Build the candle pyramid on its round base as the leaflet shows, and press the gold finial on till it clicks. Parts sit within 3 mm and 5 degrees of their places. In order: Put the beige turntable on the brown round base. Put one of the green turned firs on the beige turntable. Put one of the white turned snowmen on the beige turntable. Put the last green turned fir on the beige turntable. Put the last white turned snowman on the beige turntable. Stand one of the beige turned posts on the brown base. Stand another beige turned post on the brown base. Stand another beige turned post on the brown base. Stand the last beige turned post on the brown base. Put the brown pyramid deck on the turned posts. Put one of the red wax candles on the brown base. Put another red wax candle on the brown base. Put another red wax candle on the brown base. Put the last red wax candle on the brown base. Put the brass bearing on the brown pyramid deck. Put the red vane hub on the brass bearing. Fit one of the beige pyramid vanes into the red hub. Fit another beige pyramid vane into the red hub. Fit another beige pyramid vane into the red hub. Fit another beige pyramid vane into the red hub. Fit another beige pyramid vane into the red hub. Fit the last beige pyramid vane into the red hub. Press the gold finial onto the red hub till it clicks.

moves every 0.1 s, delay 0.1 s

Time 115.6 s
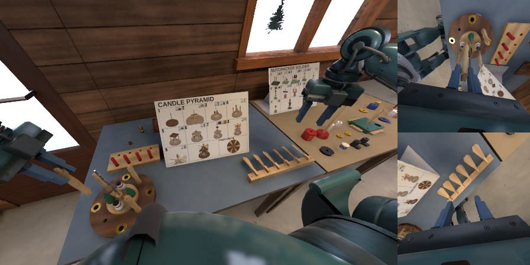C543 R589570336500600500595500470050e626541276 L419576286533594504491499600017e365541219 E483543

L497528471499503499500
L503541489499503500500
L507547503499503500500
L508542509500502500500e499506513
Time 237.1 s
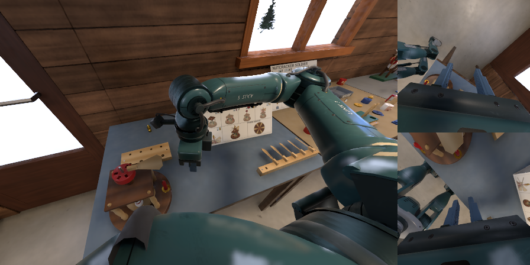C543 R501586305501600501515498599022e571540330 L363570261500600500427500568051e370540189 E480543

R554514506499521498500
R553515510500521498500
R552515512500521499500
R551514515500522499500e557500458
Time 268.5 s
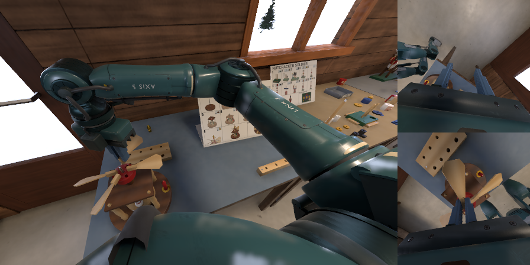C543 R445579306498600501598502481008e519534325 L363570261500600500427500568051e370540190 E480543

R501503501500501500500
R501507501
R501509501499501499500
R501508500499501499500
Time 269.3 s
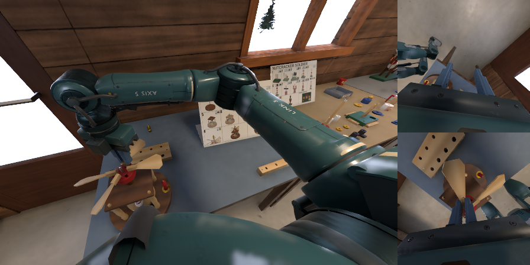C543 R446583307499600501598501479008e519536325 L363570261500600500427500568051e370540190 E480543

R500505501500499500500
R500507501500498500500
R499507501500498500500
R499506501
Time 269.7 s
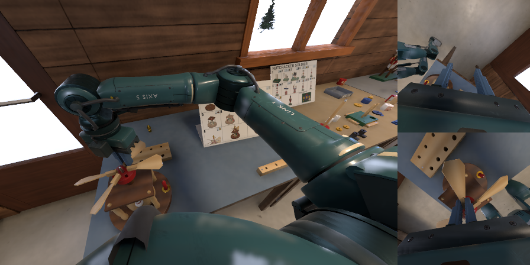C543 R445586307499600501598501481008e519537325 L363570261500600500427500568051e370540190 E480543

hold
hold
R500502501500500500504
hold
hold
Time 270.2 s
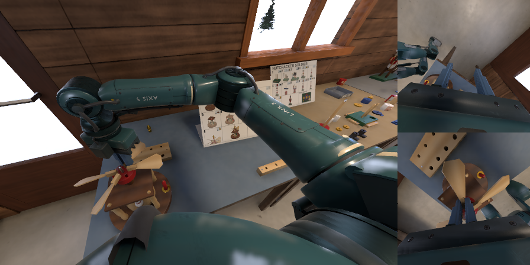C543 R445586307499600500598501482012e519538325 L363570261500600500427500568051e370540190 E480543

hold
hold
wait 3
R500500499
hold
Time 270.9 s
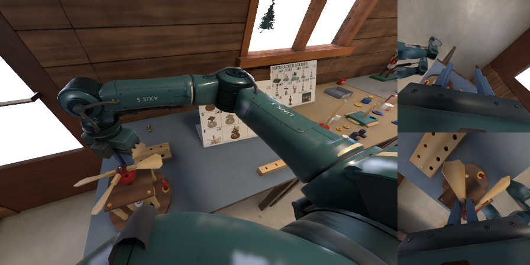C543 R445587307499600500598501482012e519538325 L363570261500600500427500568051e370540190 E480543

hold
hold
R500489500
R502478500500500500510
R511473503500502500500
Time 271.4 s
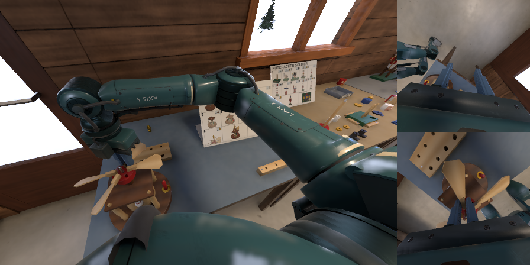C543 R445584307499600500598501482012e519535325 L363570261500600500427500568051e370540190 E480543

R524475507501505500500
R539483511500509500500
R551493513500512500500
R557501515500515500500
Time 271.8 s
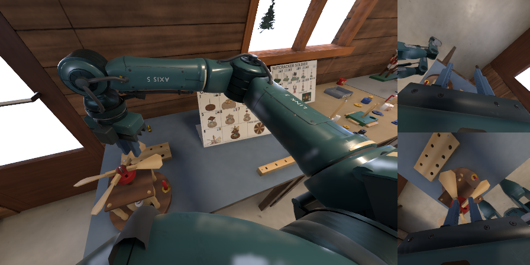C543 R458575310499600501596501473022e533532330 L363570261500600500427500568051e370540190 E480543

R557505515500517499500
R557506514500518499500
R555506514500519499500
R555506514500521499500
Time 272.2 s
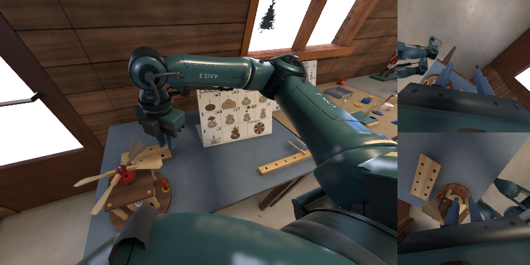C543 R482576316499600502587502450022e558534332 L363570261500600500427500568051e370540190 E480543

R554506514500522499500
R553506514500522499500
R553506514500523499500
R552506513500523499500
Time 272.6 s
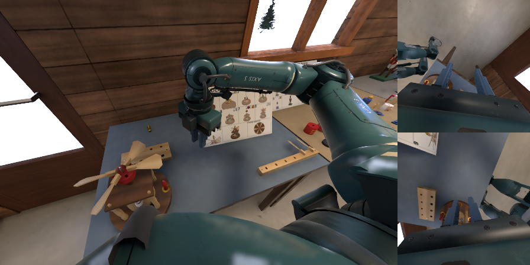C543 R504579322500600502566502425022e581537326 L363570261500600500427500568051e370540190 E480543

R552505513500523499500
R551505513500524499500
R550505513500525499500
R549505513500524499500
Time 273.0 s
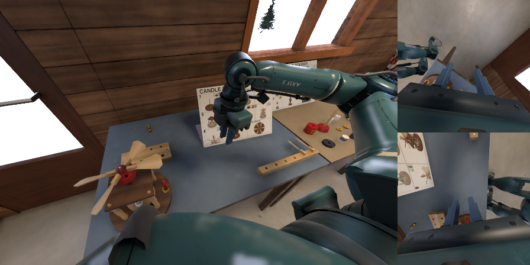C543 R526581328501600502536502407022e601539314 L363570261500600500427500568051e370540190 E480543

R550505513500524499500
R551505513500525499500
R551505513500525499500
R550505513500525499500
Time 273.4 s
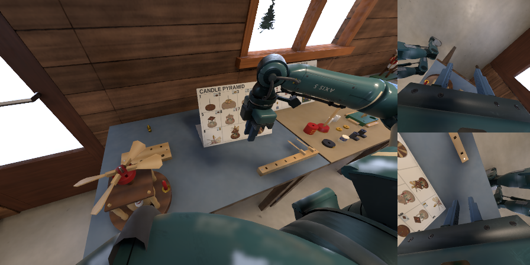C543 R547583333502600501501501400022e615540299 L363570261500600500427500568051e370540190 E480543

R551505513500525499500
R551505512500524499500
R550505512500524499500
R551505513500524499500
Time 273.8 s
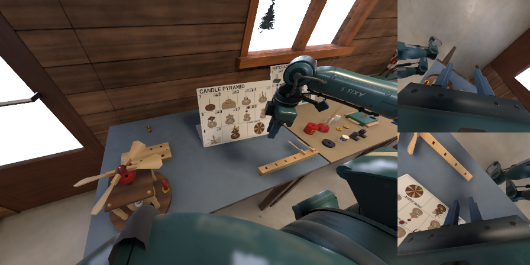C543 R569585339503600500465501406022e622540286 L363570261500600500427500568051e370540190 E480543

R552505513500523499500
R552505513501523499500
R552505513501522499500
R553506513500521499500e504502492
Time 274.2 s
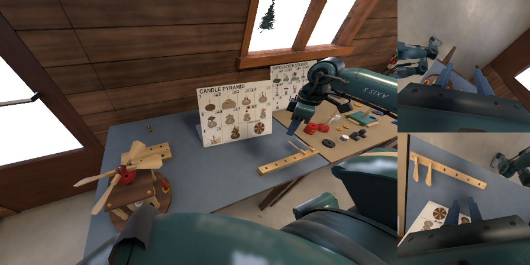C543 R591588344503600499435501424022e625539278 L363570261500600500427500568051e370540190 E480543

R553508514500520499500e502503496
R551515513500519499500e501501499
R548524512500518499500e500500502
R539538509500516499500e499501505
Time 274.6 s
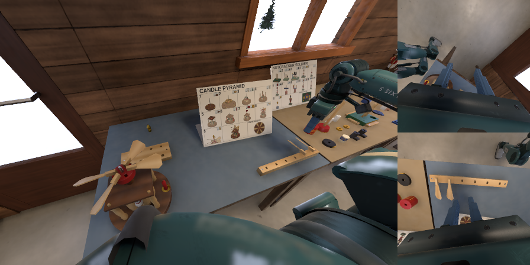C543 R613592350503600498416501446022e625540278 L363570261500600500427500568051e370540190 E480543

R528548507500514499500e497502508
R516550503500511499500e497503509
R506548501500508499500
R501538500501505499500
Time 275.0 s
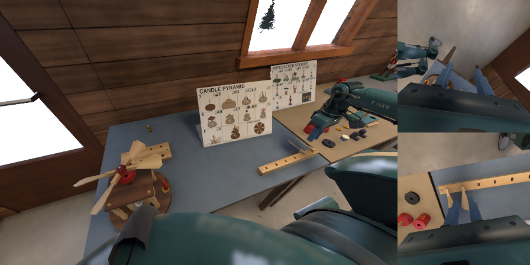C543 R623612352503600496407501463022e624541281 L363570261500600500427500568051e370540190 E480543

R500526500501502500500
R500513500
R500504500500500500500
R499500500
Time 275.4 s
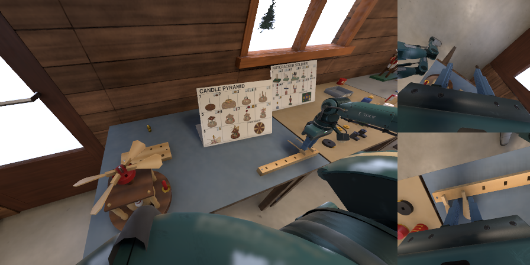C543 R623621352503600497406502466022e623542283 L363570261500600500427500568051e370540190 E480543

hold
hold
hold
R500504499
R501509498
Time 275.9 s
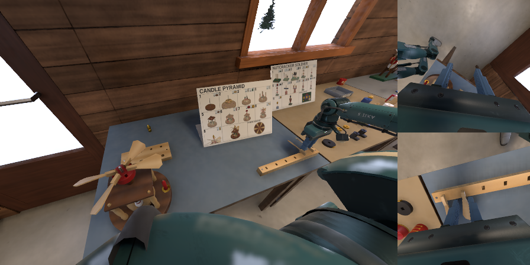C543 R623621352503600497406502466022e623542283 L363570261500600500427500568051e370540190 E480543

R501513497
R501514498499501500500
R501514499
R501513499
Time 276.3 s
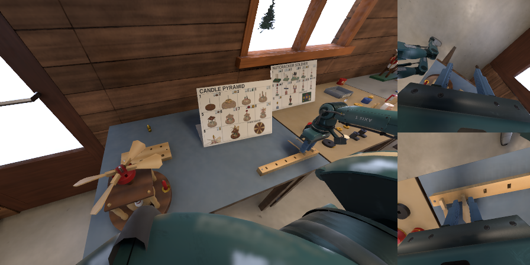C543 R624627352503600496406501467022e622543285 L363570261500600500427500568051e370540190 E480543

hold
R500502500
hold
R500500500500500500486
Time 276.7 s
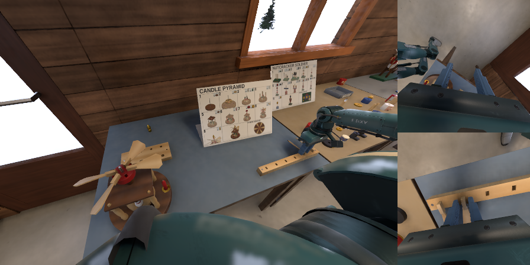C543 R624629351503600496406501467022e622543285 L363570261500600500427500568051e370540190 E480543

hold
hold
hold
R500500500500500500497
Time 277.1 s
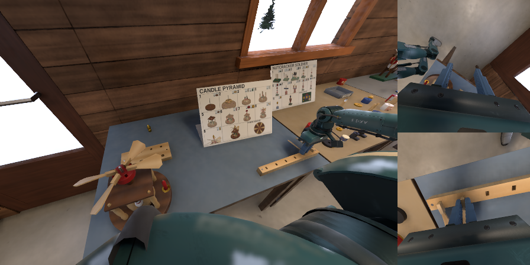C543 R624629351503600496406501467009e622543285 L363570261500600500427500568051e370540190 E480543

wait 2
R500494500
R499487500
R498481500500499500500
R495478499500497500500
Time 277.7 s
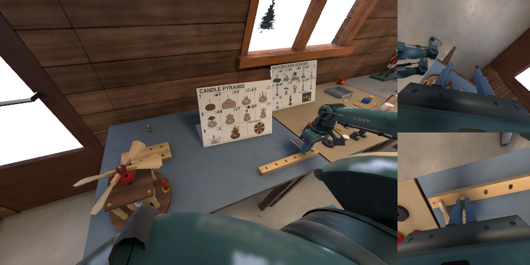C543 R624625351503600496406502467008e623542284 L363570261500600500427500568051e370540190 E480543

R483475495500493500500
R469473490500488500500
R458475487500484500500
R454480486500481500500
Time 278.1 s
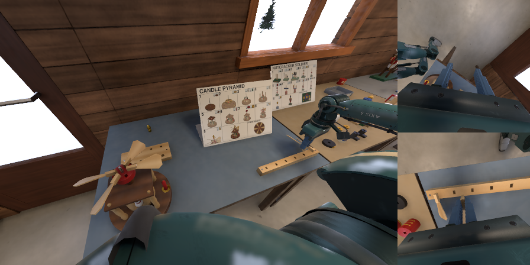C543 R612614348504600497412502452008e625540278 L363570261500600500427500568051e370540190 E480543

R453485486500479501500e502502494 Le500499500
R453487485499477501500
R454487486499476501500
R455488486499474501500
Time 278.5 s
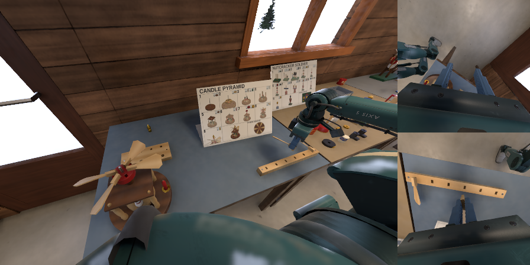C543 R592608341505600498433502426008e625540277 L363570261500600500427500568051e370540190 E480543

R456489487500473501500
R457489487500473501500
R457489487499472500500
R458489487499472500500
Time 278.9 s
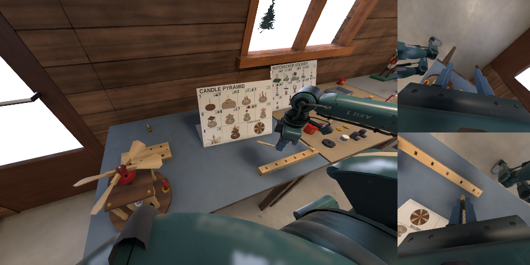C543 R574603335505600500467502405008e624541282 L363570261500600500427500568051e370540190 E480543

R459489488499472501500
R460489488499471501500
R459489488500470501500
R460489488500471501500
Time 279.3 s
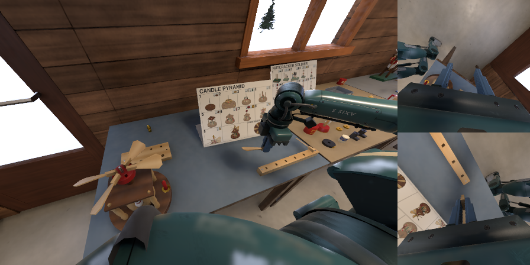C543 R557598330504600502510502400008e619542291 L363570261500600500427500568051e370540190 E480543

R460489488499470501500e483498529
R461489488499470500500e481496531
R461490488499470501500
R460490487499470501500
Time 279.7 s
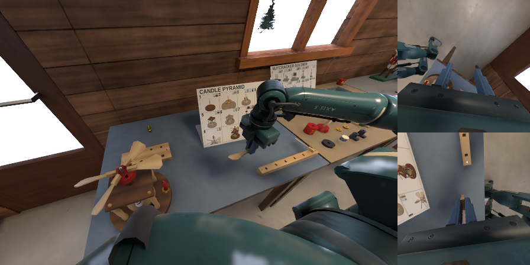C543 R540594325503600503552501414008e611541303 L363570261500600500427500568051e370540189 E480543

R460489488499470501500
R460489488500470500500
R460489488500471500500
R460489487499470501500e463493528 Le500501500
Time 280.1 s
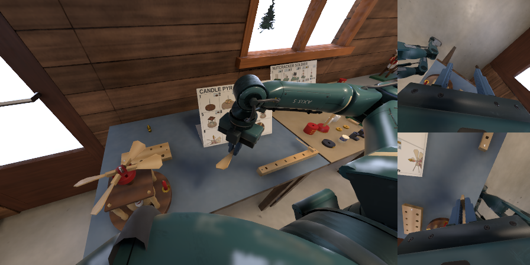C543 R523589319502600504583500445008e597541317 L363570261500600500427500568051e370540189 E480543

R460489487499471501500
R459489487500471501500
R459489487500471500500
R458489487499471500500
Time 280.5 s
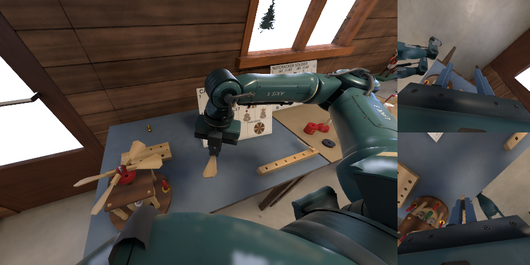C543 R506584314500600504599500485008e579538327 L363570261500600500427500568051e370540190 E480543

R458489487499472500500
R457488487500472501500
R457488486500473501500
R456488485499474500500
